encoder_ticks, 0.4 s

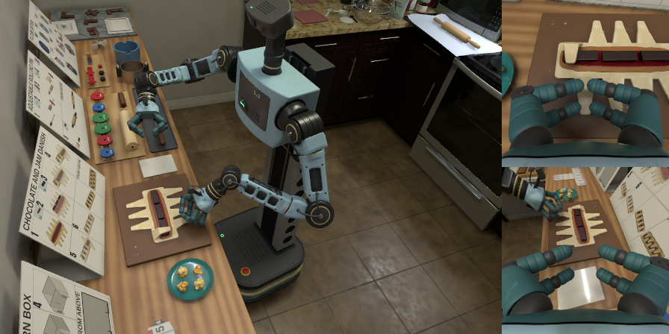R joints 14 53 -13 122 94 -61 53, 459 -128 166, 31 81 -50, 93 -36 0, 29, tips 19 -23 109, 19 23 109, -19 23 109, -19 -23 109. L joints -3 37 -26 134 6 -69 126, 463 167 41, 73 -12 -67, -17 -99 0, 3, tips 19 10 107, 19 -9 107, -19 -13 109, -19 13 109. Torso joints 712. Base. Camera 759 940 1076, -42 -59 -69, -86 51 8
2209,2653,1897,3431,3117,1358,2653,29,19,-23,109,19,23,109,-19,23,109,-19,-23,109,2008,2474,1756,3573,2118,1260,3479,3,19,10,107,19,-9,107,-19,-13,109,-19,13,109,712,0,0,2048

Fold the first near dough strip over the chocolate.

2211,2652,1897,3430,3117,1357,2653,29,19,-22,109,19,23,109,-19,23,109,-19,-24,109,2280,2374,1734,3430,2350,915,3408,0,19,7,106,19,-6,105,-19,-6,105,-19,6,105,711,0,0,2048
